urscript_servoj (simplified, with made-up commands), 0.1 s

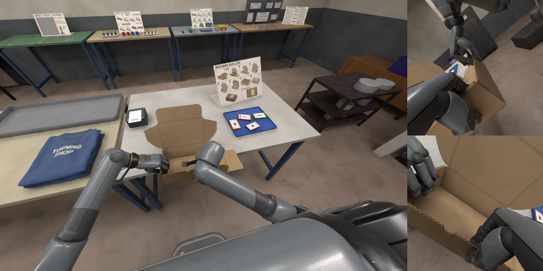R joints 4 25 -43 126 4 -94 57, 417 -79 878, -22 9 -97, 97 -8 -23, 0, tips 17 31 124, 23 43 122, 6 45 120, -13 51 119. L joints 8 29 -18 108 76 -77 -61, 465 98 855, 2 -25 -97, -3 97 -25, 4, tips 16 -40 121, 25 -59 124, 6 -61 124, -14 -64 121. Torso joints 707. Base. Head -14 49. Camera 124 -19 1459, 64 -16 -75, -25 -97 0
right: servoj([0.0649, 0.4390, -0.7544, 2.2057, 0.0651, -1.6365, 0.9954])
right: rq_move(255)
right: set_thumb([0.017, 0.031, 0.124])
right: set_index([0.023, 0.043, 0.122])
right: set_middle([0.006, 0.045, 0.120])
right: set_ring([-0.013, 0.051, 0.119])
left: servoj([0.1407, 0.5144, -0.3193, 1.8875, 1.3195, -1.3433, -1.0571])
left: rq_move(246)
left: set_thumb([0.016, -0.040, 0.121])
left: set_index([0.025, -0.059, 0.124])
left: set_middle([0.006, -0.061, 0.124])
left: set_ring([-0.014, -0.064, 0.121])
set_torso([0.707])
set_base([0.000, 0.000, 0.0000])
set_head([-0.2510, 0.8516])

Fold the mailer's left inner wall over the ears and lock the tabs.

right: servoj([0.0562, 0.4438, -0.7640, 2.2067, 0.0540, -1.6166, 0.9977])
right: set_thumb([0.022, 0.069, 0.106])
right: set_index([0.021, 0.021, 0.107])
right: set_middle([0.006, 0.042, 0.119])
right: set_ring([-0.013, 0.052, 0.119])
left: servoj([0.1348, 0.5111, -0.3242, 1.8922, 1.3154, -1.3346, -1.0598])
left: rq_move(255)
left: set_thumb([0.022, -0.068, 0.106])
left: set_index([0.024, -0.042, 0.117])
left: set_middle([0.006, -0.053, 0.120])
left: set_ring([-0.014, -0.059, 0.119])
set_head([-0.2521, 0.8520])
